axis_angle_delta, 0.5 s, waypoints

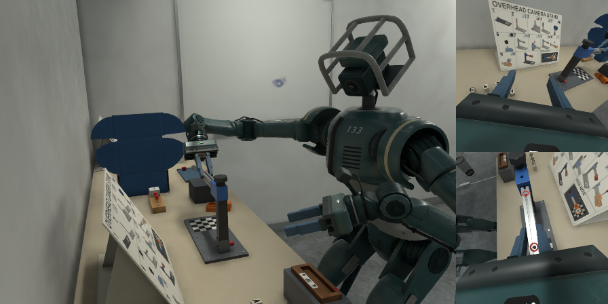R 515 -164 198, 2 73 -68, 100 -3 0, 19. L 442 286 194, 81 -50 -30, -53 -85 0, 65. Base. Camera 802 963 526, -30 -93 -22, -95 31 -3

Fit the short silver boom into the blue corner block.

right position: 0.0 1.3 0.0; rotation: 0.91 0.12 0.40 0.1; gripper: 0.9
left position: 0.0 0.0 0.0
base: 0.0 0.0 0.0
